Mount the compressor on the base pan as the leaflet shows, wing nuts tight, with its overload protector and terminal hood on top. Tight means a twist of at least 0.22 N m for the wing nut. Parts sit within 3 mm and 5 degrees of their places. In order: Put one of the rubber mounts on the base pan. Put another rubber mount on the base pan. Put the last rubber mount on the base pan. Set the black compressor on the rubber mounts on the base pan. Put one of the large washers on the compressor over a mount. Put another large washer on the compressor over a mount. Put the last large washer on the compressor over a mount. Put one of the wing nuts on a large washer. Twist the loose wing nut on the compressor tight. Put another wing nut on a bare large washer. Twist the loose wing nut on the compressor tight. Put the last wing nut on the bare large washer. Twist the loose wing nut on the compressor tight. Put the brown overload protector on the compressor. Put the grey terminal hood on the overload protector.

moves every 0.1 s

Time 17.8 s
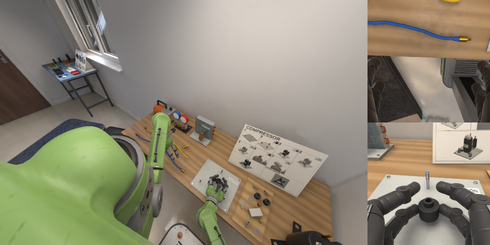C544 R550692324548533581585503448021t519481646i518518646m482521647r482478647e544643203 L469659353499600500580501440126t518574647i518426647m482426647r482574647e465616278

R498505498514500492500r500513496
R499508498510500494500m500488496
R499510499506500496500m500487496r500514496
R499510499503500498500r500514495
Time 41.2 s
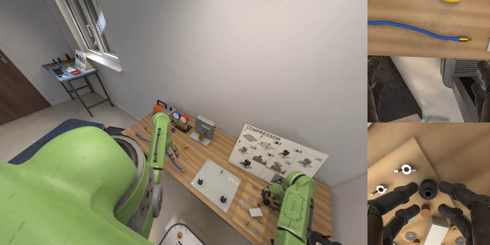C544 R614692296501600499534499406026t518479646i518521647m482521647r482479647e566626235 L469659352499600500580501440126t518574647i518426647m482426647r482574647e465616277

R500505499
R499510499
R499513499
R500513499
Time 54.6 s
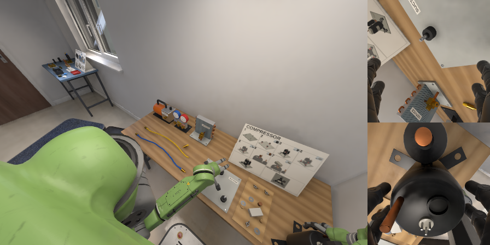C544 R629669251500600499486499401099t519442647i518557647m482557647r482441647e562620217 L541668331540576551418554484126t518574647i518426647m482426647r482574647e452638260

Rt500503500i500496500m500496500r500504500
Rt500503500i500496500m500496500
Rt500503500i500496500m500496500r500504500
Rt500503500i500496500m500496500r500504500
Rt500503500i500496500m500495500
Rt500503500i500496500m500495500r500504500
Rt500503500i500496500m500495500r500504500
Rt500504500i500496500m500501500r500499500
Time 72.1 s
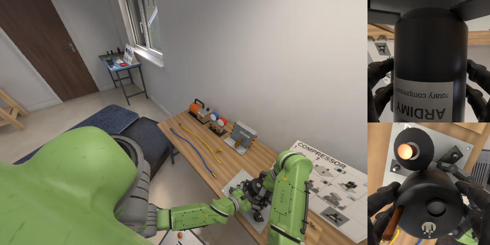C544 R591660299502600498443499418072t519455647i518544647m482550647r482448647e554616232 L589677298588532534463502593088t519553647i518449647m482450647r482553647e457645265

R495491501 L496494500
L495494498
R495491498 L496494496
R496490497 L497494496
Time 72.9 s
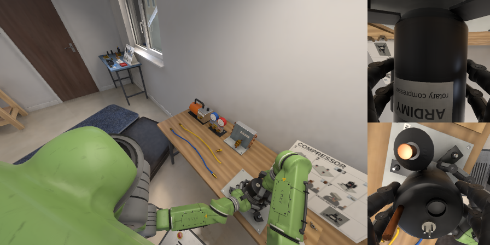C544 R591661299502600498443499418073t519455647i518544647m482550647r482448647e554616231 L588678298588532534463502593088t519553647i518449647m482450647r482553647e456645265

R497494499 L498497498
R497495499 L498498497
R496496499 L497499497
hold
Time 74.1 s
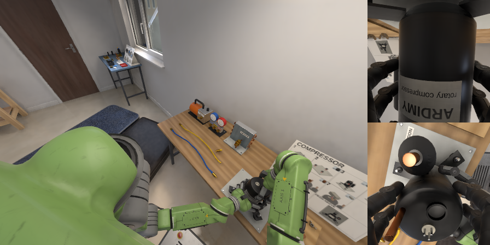C544 R593661301504600499444502417070t520457646i518543646m482554646r482445647e555617234 L590677300589529534464502593092t519560645i518452646m482453647r482560647e459646267

Rt499483500i500517500m500511500r500488500 Lt500504502i500483501m500482500r500511500
Rt499485500i500516500m500513500r500485500 Lt500508501i500482500m500481499r500513499
R498503496t499489500i500511500m500509500r500490499 Lt500508501i500486500m500486500
R499502496499501501500m500502500r500497500 Lt500507500
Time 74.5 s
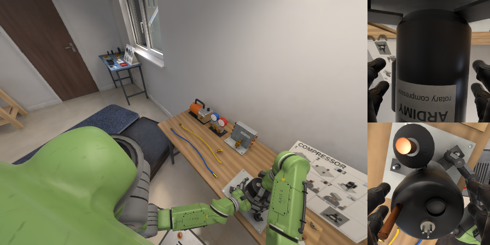C544 R592662300503600499443500418106t518439646i518561647m482566646r482430647e556617233 L590679299589530534464503593122t519569647i518431647m482431647r482573646e459646266

R500501497t500498500m500498500r500502500
Rm500496500r500504500 Lt499501500
Rr500505500 Lr500498500
R498497499r500504500 L497500499r500497500
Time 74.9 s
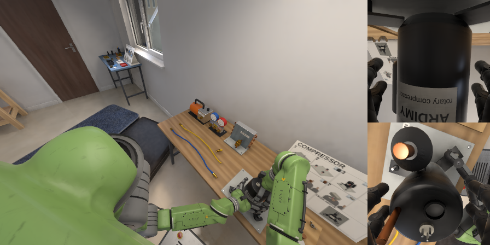C544 R592662300502600498443500418108t519438646i518562647m482562647r482435647e556617233 L590679299589530534463502593126t518571647i518429647m482429647r482573647e459646266

R499486499r500504500 L488496495
R500473498 L479492491
R499466498 L473489489
R498465499 L470488489
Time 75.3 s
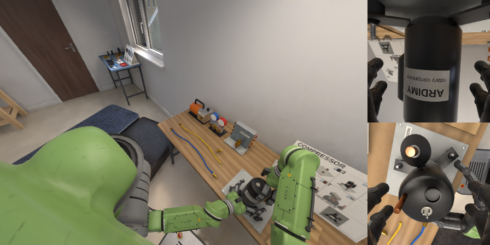C544 R592653300502600498443500418108t519438646i518562646m482562647r482438647e556612234 L582677296589531534464502593126t518571647i518429647m482429647r482571646e451645266

R499468501 L468489490
R500474501 L470489489
R500485500 L475490491
L482493493
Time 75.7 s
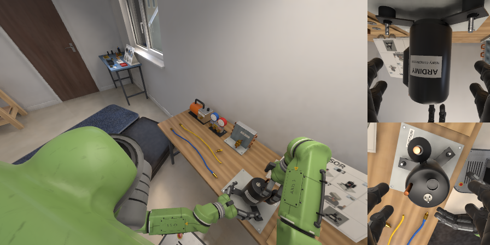C544 R592642300502600498443499418108t519438646i518562646m482562647r482438647e557604235 L569672291589531534464502593126t518571647i518429647m482429647r482571646e438641266

L491496495
hold
L500499499
hold
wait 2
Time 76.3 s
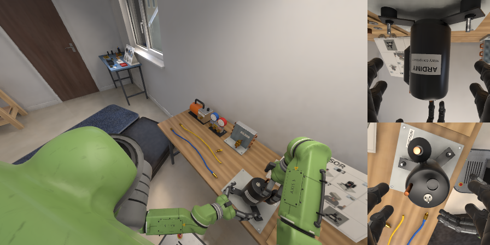C544 R592642300502600498443499418108t519438646i518562646m482562647r482438647e557604235 L567671291589530534463502593126t518571647i518429647m482429647r482571646e435640266

L499499498
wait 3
Rt500499500i500501500r500499500
Rt500496501i500504501m500503501r500496501
Rt500492501i500508501m500508501r500492501
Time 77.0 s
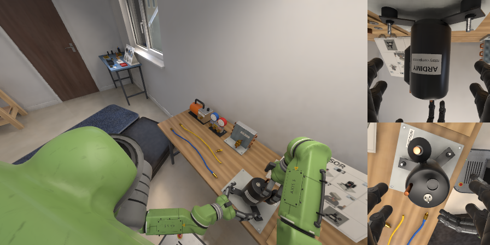C544 R592642300502600498443499418113t519435647i518565647m482564647r482435647e557604235 L567671291589530534463502593126t518571647i518429647m482429647r482571646e435640266

Rt500491500i500510500m500510500r500490500
Rt500492499i500508499m500508499
Rr500496499
Rt500498500
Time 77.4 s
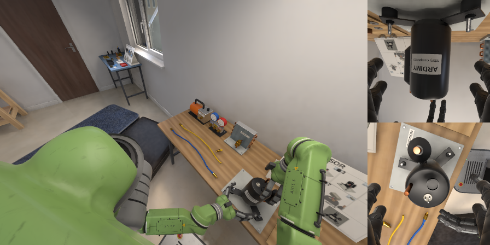C544 R592642300502600498443499418126t519426646i518574646m482573646r482427647e557604235 L567671291589530534463502593126t518571647i518429647m482429647r482571646e435640266

Rm500501500
hold
R501500496501496500500t500507500i500494500m500493500r500506500 L498496503500499500500
R505502490501489500500t500513500i500488500m500487500r500511500e500506494 L497491510500497500500
R509506481501479499500i500488500m500488500r500512500e499513488 L494484518500494500500
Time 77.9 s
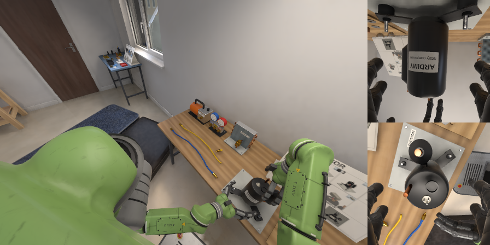C544 R593642299502600499447500415125t519430647i518570647m482570647r482430647e557605234 L567670292589530535462503593126t518571647i518429647m482429647r482571646e435640265

R512512472502470499500t500509500i500488500m500489500r500511500e497518480 L490476525500492500500
R514518465502463499500t500506500i500488500m500488500r500511500e494520473 L486470534500489500500
R516523461502458498500t500505500i500488500m500488500r500512500e491521471 L481467545501486500500
R518531459502456496500t500505500i500488500m500488500r500512500e489524471 L477471553501484500500
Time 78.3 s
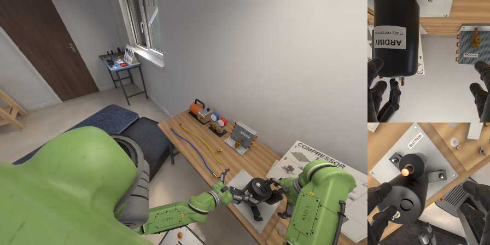C544 R598649287503600504492504400096t519442647i518555647m482554647r482444647e555614223 L562660305583531546450503587125t518571647i518429647m482429647r482571646e435638260

R519537461502455495500t500506500i500488496m500488496r500512498e487524472 L473479556500482500500e504500490
R519543466502455495500t500508500i500488491m500488491r500512493 L468491557500481500500e510498483
R518545472503457494500t500509500i500487486m500487486r500513488e493509489 L465503556500481500500e511500484
R519548480503460494500t500509497i500489487m500489487r500512486e491517487 L462516552500482500500e507501492
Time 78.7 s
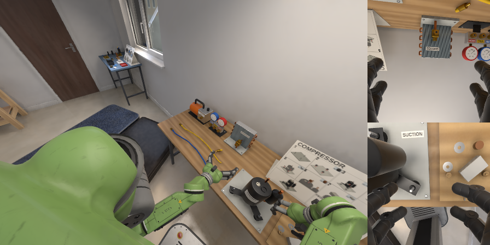C544 R607668271505599511563506422069t518452647i518536638m482536638r482462640e549622213 L548653333567531568428503570125t518571647i518429647m482429647r482571646e439637253

R520550487503465493500t500509493i500490492m500490492r500511490 L460527545501483500500
R522549496503471493500t500509490i500497497m500497497r500505495 L462532537501485500500
R522544506502477495500t500511487i500496500m500496500r500503499 L467530529500487500500
R518536510501484496500t500511490r500503500 L474525521500489500500
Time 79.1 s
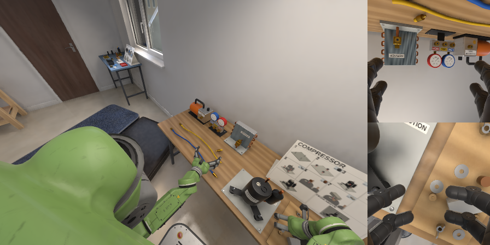C544 R615686268506598517589503455050t518463639i518528630m482528631r482471631e551629213 L534663348553530579416503555125t518571647i518429647m482429647r482571646e443638248

R513526509501492497500t500509494m500498500 L481520513500492501500
R507516506501497498500t500500503i500494498m500494498r500507498 L488513506500495501500
R503506503t500495503i500499500m500499500r500501500 L494505502
Rt500500499
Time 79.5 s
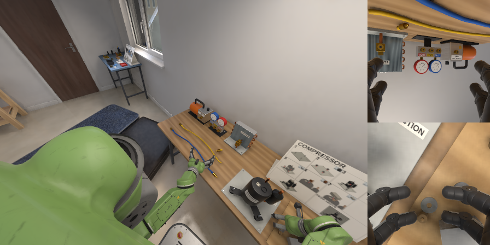C544 R619696271507598519594500466039t518469634i518524630m482524630r482476630e554631215 L526671353545531584411502546125t518571647i518429647m482429647r482571646e444639247

Ri500502501m500502501
hold
Rt500502499i500501500m500501500
Rt500503500e500495500 Le501494501
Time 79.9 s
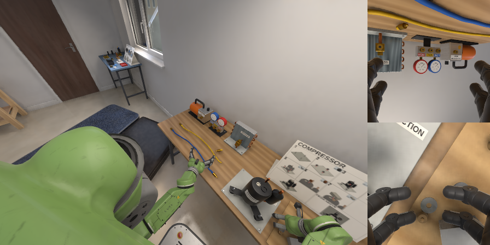C544 R620696271507598519594500465038t518472631i518525631m482525631r482475631e554631215 L526671353544531584411502546125t518571647i518429647m482429647r482571646e444639247

R499505500
R498513500
R498517499500499500500
R500512499
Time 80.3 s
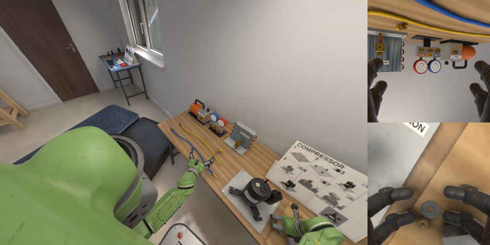C544 R619702271507598519594500466035t518474631i518526631m482526631r482475631e554632215 L526672353544531584411502546125t518571647i518429647m482429647r482571646e444639247

R500507500
hold
hold
Rr500499501
Rt500501500i500499500m500500501r500500501
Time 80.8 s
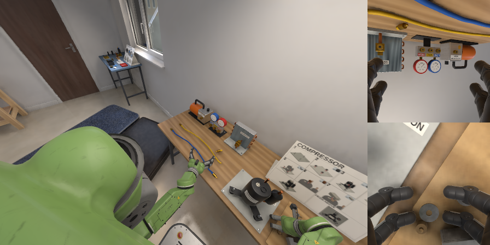C544 R620704272507598519594500466035t518474631i518526631m482525630r482475630e554633215 L526672354544531584411502546125t518571647i518429647m482429647r482571646e444639248

Rt500505500i500495500m500494501r500504501
Rm500491501
Rt500504500i500495500m500496501r500504501
Rt500503500i500495500m500496501r500504501
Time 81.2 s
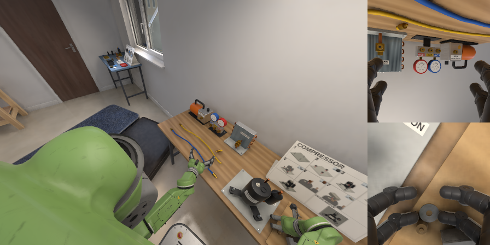C544 R620704272507598519594500466025t518479631i518521631m482519630r482479630e554633215 L526672354544531584411502546125t518571647i518429647m482429647r482571646e444639248

Ri500495500m500497501r500504501
Rt500502500r500504501
Rt500503500r500504501
Rt500501499i500497498m500497499r500504499
Rt500505496i500490495m500490495r500510495
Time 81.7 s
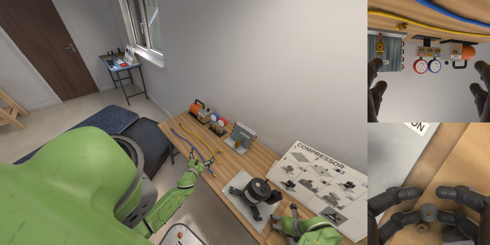C544 R620703272507598519594500466017t518483631i518516630m482518631r482481631e555633215 L526672354544531584411502546125t518571647i518429647m482429647r482571646e445639248

Rt500508494i500485491m500483491r500516491
Rt500507496i500488494m500484492
Rt500502499i500495498m500485493r500514493
R501496499t500495505i500512507m500498501r500503501
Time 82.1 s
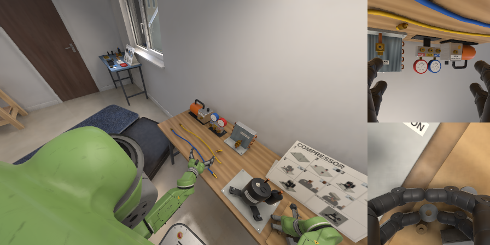C544 R620704272507598519594500466000t518489626i518503623m482518630r482481630e554633215 L526672353544531584411502546125t518571647i518429647m482429647r482571646e444639248

R504487501500501500500r500504501
R515480511500504500500
R528479522499507501500m500497499r500504499
R533480535498510502500r500504499
